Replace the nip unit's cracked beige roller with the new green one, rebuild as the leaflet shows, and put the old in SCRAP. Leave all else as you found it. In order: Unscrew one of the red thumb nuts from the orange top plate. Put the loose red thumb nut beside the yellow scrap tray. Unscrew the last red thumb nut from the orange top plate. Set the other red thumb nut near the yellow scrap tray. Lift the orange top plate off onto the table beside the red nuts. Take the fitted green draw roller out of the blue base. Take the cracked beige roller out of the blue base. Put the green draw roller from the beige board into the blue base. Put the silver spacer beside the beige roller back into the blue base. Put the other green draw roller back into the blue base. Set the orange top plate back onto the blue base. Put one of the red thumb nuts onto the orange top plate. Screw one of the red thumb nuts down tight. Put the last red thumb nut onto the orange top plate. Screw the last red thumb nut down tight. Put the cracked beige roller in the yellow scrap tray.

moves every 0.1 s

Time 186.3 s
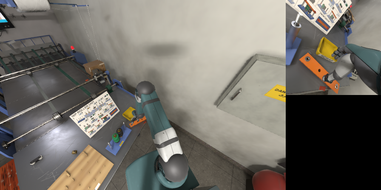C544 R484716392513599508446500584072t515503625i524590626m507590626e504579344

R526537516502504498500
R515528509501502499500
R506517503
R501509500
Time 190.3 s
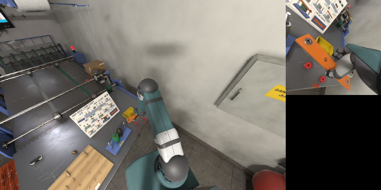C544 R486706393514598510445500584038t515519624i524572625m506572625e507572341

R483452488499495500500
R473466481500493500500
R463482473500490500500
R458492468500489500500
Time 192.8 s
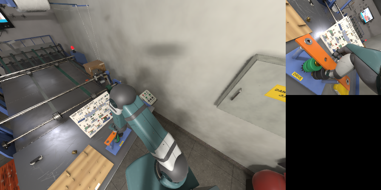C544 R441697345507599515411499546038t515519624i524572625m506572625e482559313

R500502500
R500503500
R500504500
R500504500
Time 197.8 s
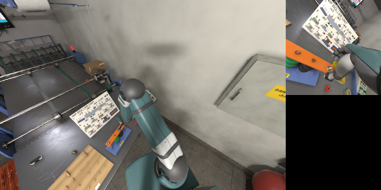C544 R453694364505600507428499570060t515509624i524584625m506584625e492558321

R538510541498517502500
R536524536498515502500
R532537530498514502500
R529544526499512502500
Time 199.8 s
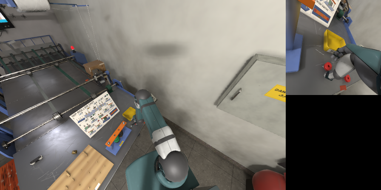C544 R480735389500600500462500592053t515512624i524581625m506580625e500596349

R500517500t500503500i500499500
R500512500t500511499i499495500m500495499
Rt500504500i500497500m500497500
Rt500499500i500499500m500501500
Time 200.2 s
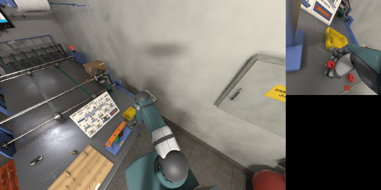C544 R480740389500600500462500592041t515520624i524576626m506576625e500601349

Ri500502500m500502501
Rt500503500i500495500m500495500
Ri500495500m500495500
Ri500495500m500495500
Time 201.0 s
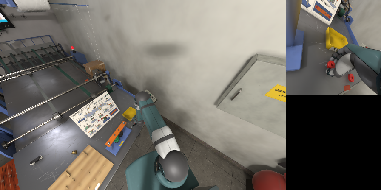C544 R480740389500600500462500592029t515524624i524568626m506568625e500601350

Rt500504500i500494500m500495500
Rt500504500i500494500m500495500
Rt500499500i500500499m500497500
Rt500505499i499497499m500499499
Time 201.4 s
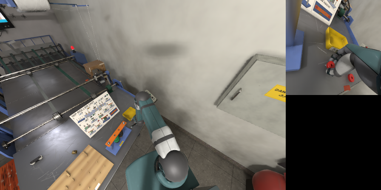C544 R480740389500600500462500592025t515524625i524564626m506564626e500601350

Rt500507499m500499499
R500499500t500508498i500496499
R500494500i500496499m500498499
R499487499m500497499
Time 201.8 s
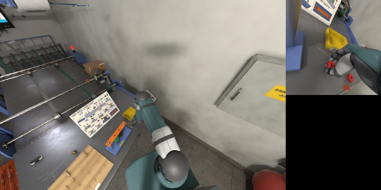C544 R480739389500600500462500592023t515526624i524564626m506565625e500600349

R495473496500499500500t501506499
R489459492500497500500
R483451488500496500500
R479450485500494500500
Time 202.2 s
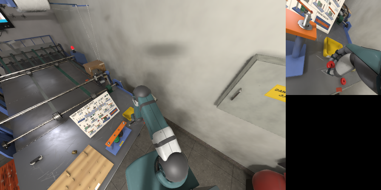C544 R475722385500600501458499591023t515526624i524564626m506564625e499586345

R477450483500494500500
R477450483499494500500
R477450482499494500500
R477452481500493500500
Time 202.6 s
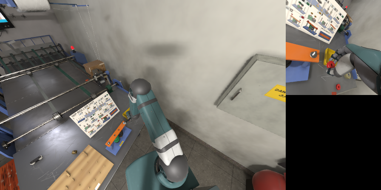C544 R466701378500600501450499587023t515526624i524564626m506564625e497567333

R472463474500491500500
R466476467499490500500
R462488461499488500500
R461493457500487500500
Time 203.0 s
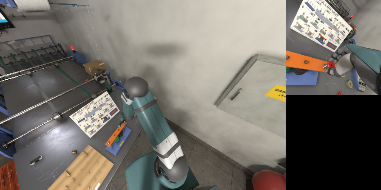C544 R453692365500600501437500578023t515526624i524564626m506564625e494557322

R463495454500487500500
R465494452499487500500
R468493450499487500500
R469493449500487500500t502506499
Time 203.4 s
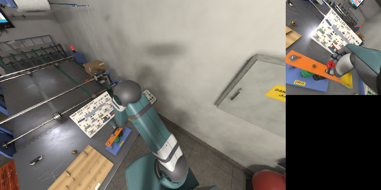C544 R440690346500600500424500565023t515526624i524564626m506564625e487554312

R472493447500486501500
R475495447500487500500
R479502452499488500500
R484511461499490500500
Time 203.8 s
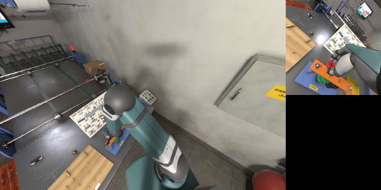C544 R431689326500600501413500550023t516526625i524564626m506564625e482552302

R490515476
R496513490
R499509497
R500505499
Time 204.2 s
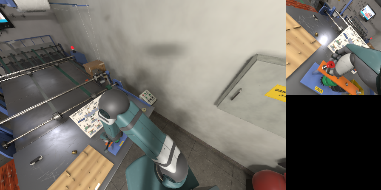C544 R430694322500600500412500547023t516526625i524564626m506564625e477556301

R500504499
hold
R500501500
hold
hold
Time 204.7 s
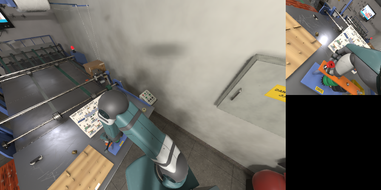C544 R430695322500600500412500547023t516526625i524564626m506564625e477557301

R499501501
R498502502
R499503501
R500503500
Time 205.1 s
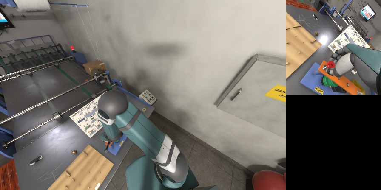C544 R429696322500600500412500547023t516526625i524564626m506564625e476558302

R500504500
R500504500
R500504500
R500504500
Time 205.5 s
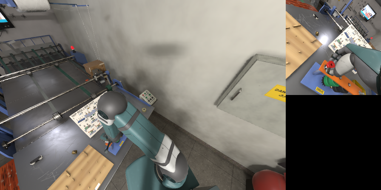C544 R429697322500600500412500547023t516526625i524564626m506564625e475559302

hold
R500502500
hold
hold
hold
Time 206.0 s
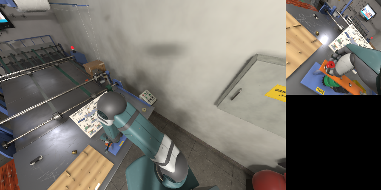C544 R429698322500600500412500547023t516526625i524564626m506564625e474560303

R501502500
R501503500
R500504500
R500504500
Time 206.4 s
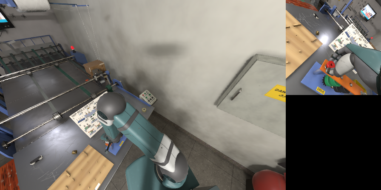C544 R429699322500600500412500547023t516526625i524564626m506564625e474561303

R500503500t500506499m500498500
R500502500
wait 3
Rt500503499i499498499m500499499
Rt500499500i500499500m500499500
Rt500498500i500502500m500502500
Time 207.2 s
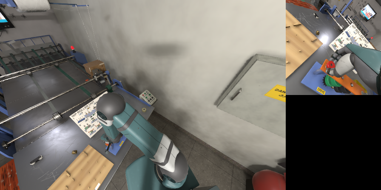C544 R429700322500600500412500547025t516525625i524564626m506564626e473562303

Rt500496500i500504500m500505500
Rt500490500i500513500m500513500
Rt500485500i500518500m500518500
Rt500489500
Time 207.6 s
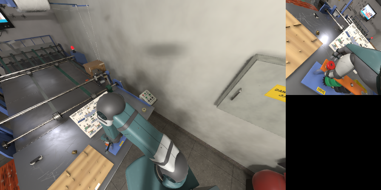C544 R429700322500600500412500547050t516514625i524579626m506579626e473562303

hold
Ri500502500m500502500
hold
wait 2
R496500504
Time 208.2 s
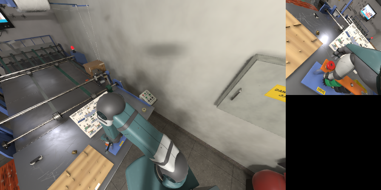C544 R429700322500600500412500547058t516510625i524583626m506583626e473562303

R491500506
R488500501501498500500
R487499494501497500500
R483499495500497500500
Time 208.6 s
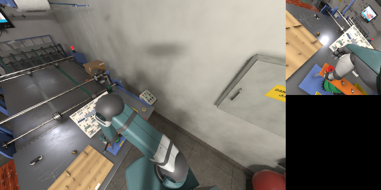C544 R424700322500600500411500545059t516510625i524583626m506583626e472562303

R478499501t500501500
R479500510t499502500
R483500517500502501500t498506500
R494500521500504501500t495509500
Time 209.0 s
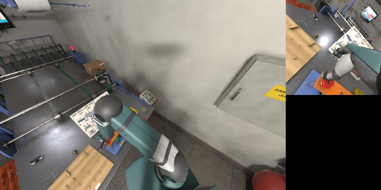C544 R417700326500600500411500545062t522506625i524583626m506583626e471564303

R506500521500504500500t491508500
R517501514501503500500t490503499
R522501505501503500500t492499499
R520500493500501500500t496497500
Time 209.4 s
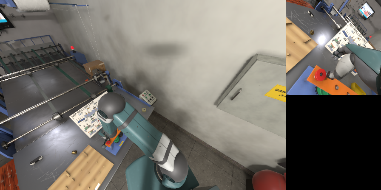C544 R423700331500600500414500550052t512516624i524583626m506583626e472564306

R514500484500499500500t499495500
R504500480500496500500t502495501
R495501480500495500500t506494501
R485500486500495500500t509496501
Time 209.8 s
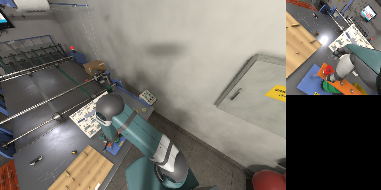C544 R424701323500600500411500546062t508507624i524583626m506583626e471563303

R478500495t511501501
R478500507t509505500
R483500516500502501500t505510500
R495499521500504501500t500511500
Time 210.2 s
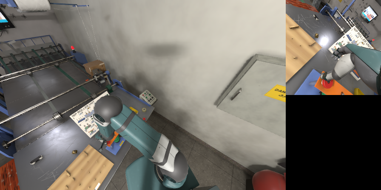C544 R417701327499600500411499546061t524507624i524583626m506583626e470565303

R505499522500504500500t495510500
R515500515500504500500t493505500
R521501505500503500500t491500500
R521501493t491496500
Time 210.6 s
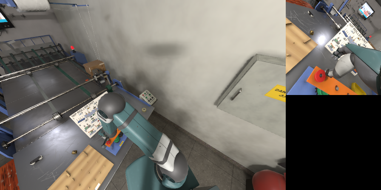C544 R423700331499600500414499551047t517522623i524583626m506583626e473564306

R516502484500498500500t493491501
R506502478500496500500t497488501
R496501478500495500500t503487501
R485500485500495500500t509490501
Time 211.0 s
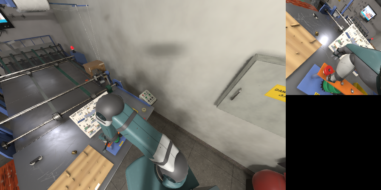C544 R424701323500600500411500546062t506507624i524583626m506583626e471563303

R478500495500497500500t511497501
R479500507t510503501
R484500516500502501500t507509501
R494500521500504501500t501512500
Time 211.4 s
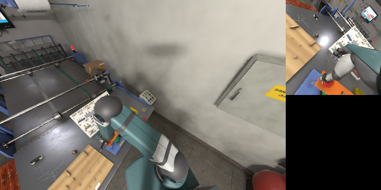C544 R418701325500600500411500545069t523500624i524583626m506583626e470565303

R504500522500504500500t495513500
R514500516500504500500t489511500
R521501507t485504500
R522501494t488498500
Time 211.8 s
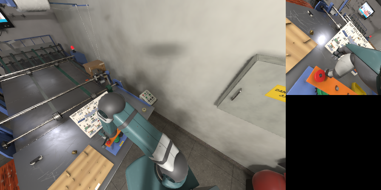C544 R423701331499600500414499551048t518521623i524583626m506583626e472564306

R516501483501498500500t490493501
R505501477500496500500t495490501
R495501478500495500500t500489501
R485501485500495500500t507492501
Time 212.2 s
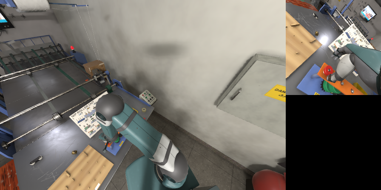C544 R424701323500600500411499546061t504507623i524583626m506583626e471563303

R478500494500497500500t510498501
R478500506t511504501
R482500516500502501500t509510501
R493500523500504501500t503514500
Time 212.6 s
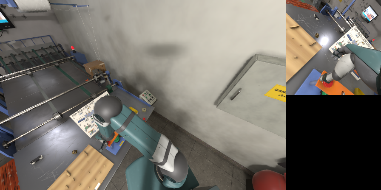C543 R417701327500600500411500546066t524502624i524583626m506583626e470565304

R504500523500505501500t495515500
R515500516500504500500t492512500
R520501507500502500500t488504501
R515501501501501500500t488498500
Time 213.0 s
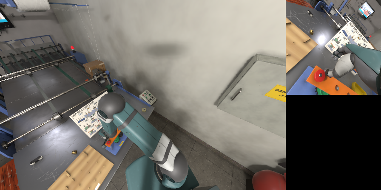C544 R422701331499600500414499551047t519521624i524583626m506583626e472565306

R507501498t489494500
Rt492492500
Rt499493501
R501500500t503495501
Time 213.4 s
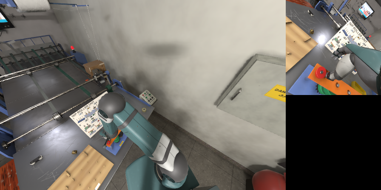C544 R423701331499600500414499551056t511512624i524583626m506583626e473564307

R505500494500499500500t505497501
R507500488500498500500t503499500
R505501484500498500500t503499500
R501501484500497500500t505498500
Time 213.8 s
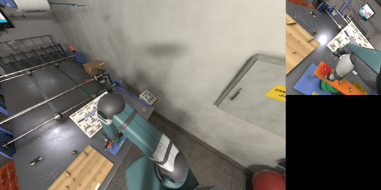C544 R425702327499600500413499549057t510511624i524583626m506583626e472564305

R495500484500497500500t507499500
R493500486500497500500t508501500
R501500492t507503500
R510500501500501500500t505505500
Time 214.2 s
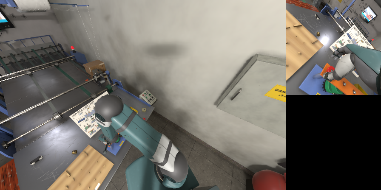C544 R426702322500600501411499545059t518509624i524583626m506583626e471564303

R512499516500505500500t500502500
R505499528499507500500t498501500
R495500524t497500500
R489500512500501500500
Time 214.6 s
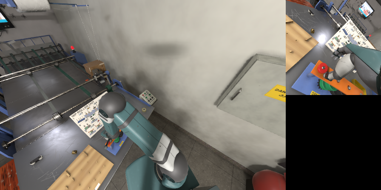C544 R426702330500600500414500551058t516511624i524583626m506583626e473564306

R494500498501498500500
R502500490
R503500486500498500500
R500500484500497500500t504502501
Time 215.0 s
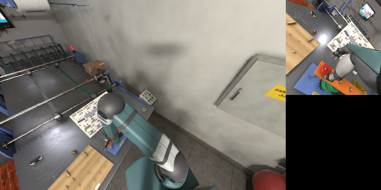C544 R425702327500600500413500548059t511509624i524583626m506583626e472564305

R495500484500496500500t505502501
R493500486500497500500t506503501
R501500492t507505501
R510500500500502500500t506507500
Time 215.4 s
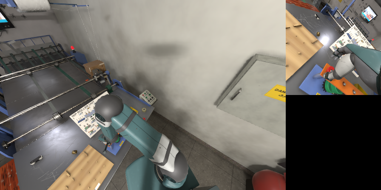C544 R425702322500600501411500545058t517511625i524583626m506583626e471564303

R512500516500505500500t502503500
R505499529500507500500t498500500
R495499525t497498500
R489500512500501500500t497499499
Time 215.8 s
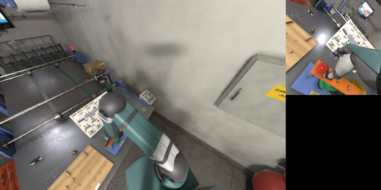C544 R425701330500600500414500551057t516511625i524583626m506583626e473564306

R494500497500499500500
R502500489500498500500
R503500485500497500500t502502500
R500500484500497500500t504501501
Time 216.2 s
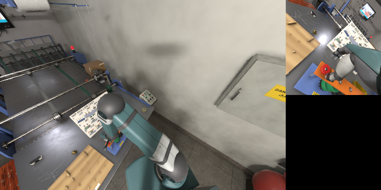C544 R425702326500600500412500548058t509511624i524583626m506583626e472564305

R495500484500496500500t506501501
R494500485500497500500t510501501
R501500492t511504501
R510500501500502501500t508506500
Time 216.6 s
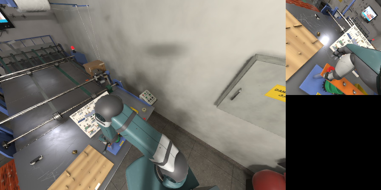C544 R425702323500600500411500545058t518510625i524583626m506583626e471563303

R512500517500505500500t501502500
R506499528500507500500t497500500
R496500524t496499500
R489500511500501500500
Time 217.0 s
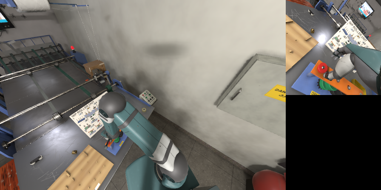C544 R426702330500600500414500551057t516511625i524583626m506583626e473564306

R493500498500498500500
R501499490
R503500486500497500500
R501500484500497500500t505502500
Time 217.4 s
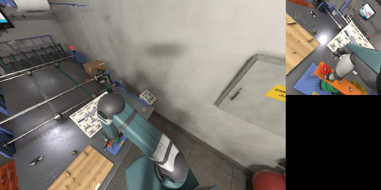C544 R425702327500600500413500549059t511510624i524583626m506583626e472564305

R495500484500496500500
R493500485500497500500t507503500
R501500492t508504500
R510500498t507506500
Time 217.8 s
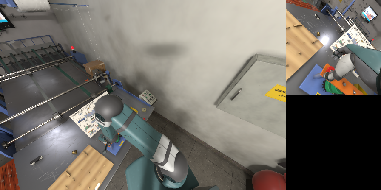C544 R425702322500600500411500545058t516510624i524583626m506583626e471563303

R512500500502498500500t502503500
R507499499505494499500t498500500
R504499498508489497500
R502500498510486496500
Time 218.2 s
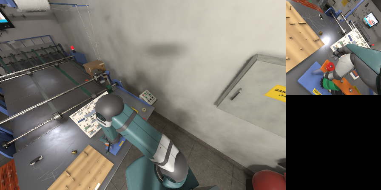C544 R428701322502600509406499535056t516512624i524583626m506583626e472563303

R503500498510485497500t499499500
R504500498510486497500
R504500498508489497500
R502500498506491498500
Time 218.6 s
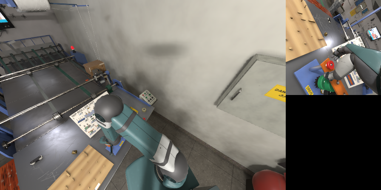C544 R429701322503597522402499518057t516511624i524583626m506583626e471563302

R501500499
R501500500501498499500
hold
R500500500500500500500
Rt499505500i500495499m500495499
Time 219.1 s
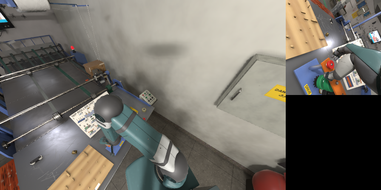C544 R430701322503597524401500515057t516511624i524583626m506583626e471563302

R500500500
Ri500495500m500495500
Rt500504500i500495500m500495500
Rt500504500i500495500m500495500
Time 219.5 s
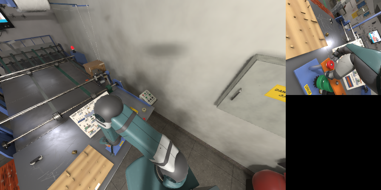C544 R430701322503597524401500515046t515516624i524577625m506577625e471563302

Ri500495500m500495500
Rt500504500i500496500m500495500
Rt500504500i500496500m500495500
Ri500496500m500495500
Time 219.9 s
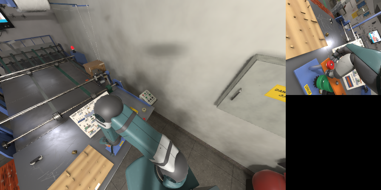C544 R430701322503597524401500515036t515520624i524571625m506571625e471563302

Rt500504500i500496500m500495500
Rt500504500i500496500m500495500
Rt500504500i500496500m500495500
Rt500504500i500496500m500499500
